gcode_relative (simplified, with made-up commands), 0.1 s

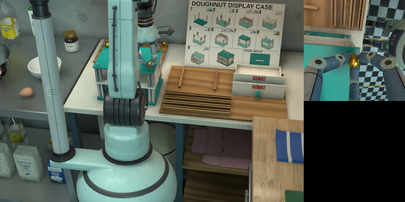R 331 -15 203, -16 -11 -98, -90 41 10, 19, tips 0 -17 146, 14 9 147, -16 9 146. Base. Camera -1022 -283 1088, 77 15 -61, 17 -99 -3

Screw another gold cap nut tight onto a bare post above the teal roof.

G91 G1 X0.1 Y-0.1 Z-0.4 A0.0 B0.0 C0.3 S3.5
